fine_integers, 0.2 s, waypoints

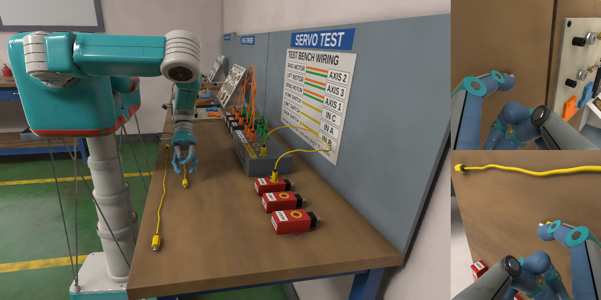R 339 -216 881, 6 -68 -73, 66 58 -48, 0, tips 0 26 78, 25 0 123, 0 25 123, 16 0 92. L 278 375 883, -7 68 -73, -75 45 48, 0, tips 0 -26 79, 25 0 123, 0 -25 123, 14 0 92. Base. Camera 426 -950 1256, 5 92 -39, 100 -5 0
33931,-21649,88063,9072,25048,-9530,0,0,2627,7817,2494,0,12303,0,2491,12304,1554,0,9170,27838,37455,88275,-11607,24562,10027,0,0,-2589,7856,2463,0,12302,0,-2488,12292,1449,0,9235,0,0,0

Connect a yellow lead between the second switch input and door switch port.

33917,-21638,85980,9049,25074,-9470,0,0,2327,8523,2484,0,12307,0,2543,12239,2028,0,8144,27921,37458,86198,-11604,24570,10035,0,0,-2344,8456,2494,0,12328,0,-2498,12289,1773,0,8383,-1,1,-1
